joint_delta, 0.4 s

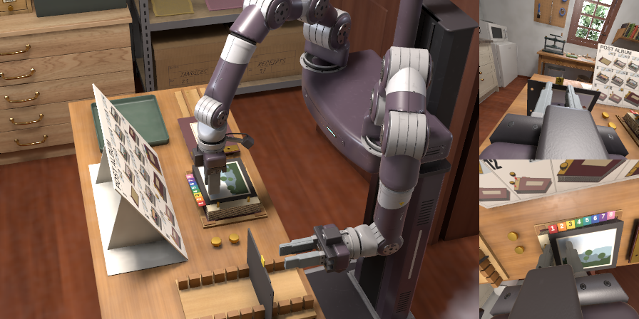R joints -31 44 17 82 0 37 34, 455 46 950, 0 0 -100, -5 -100 0, 28. L joints 63 30 67 89 -67 -92 -5, 393 390 1018, 100 -6 -1, -6 -100 1, 28. Torso joints 788. Base. Camera 842 1343 2129, -26 -73 -63, -95 32 2

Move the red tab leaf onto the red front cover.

R503518495481500506497500 L499500500500501500500500 B500500500
